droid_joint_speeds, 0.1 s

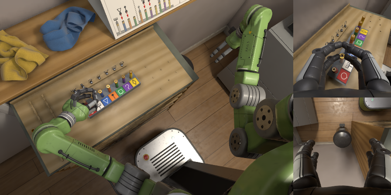R joints 42 -20 95 37 121 146 -10, 389 -470 75, 0 0 -100, 0 100 0, 126, tips 18 -74 147, 18 74 147, -18 74 147, -18 -74 147. L joints 28 -24 82 53 100 -125 62, 529 202 132, 41 -71 -58, -87 -50 0, 0, tips 18 5 146, 18 -6 146, -18 -12 146, -18 13 146. Torso joints 649. Base. Camera 252 188 894, 18 -21 -96, -56 -82 8

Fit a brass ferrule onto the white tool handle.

[0.00, 0.00, 0.00, 0.00, 0.00, 0.00, 0.00, 0.00, 0.000, 0.000, 0.000, 0.000, 0.000, 0.000, 0.000, 0.000, 0.000, 0.000, 0.000, 0.000, 0.00, 0.00, 0.00, 0.00, 0.00, 0.00, 0.00, 0.90, 0.000, 0.058, 0.006, 0.000, -0.067, 0.015, 0.000, -0.056, 0.010, 0.000, 0.051, 0.010, 0.000, 0.000, 0.000, 0.00]
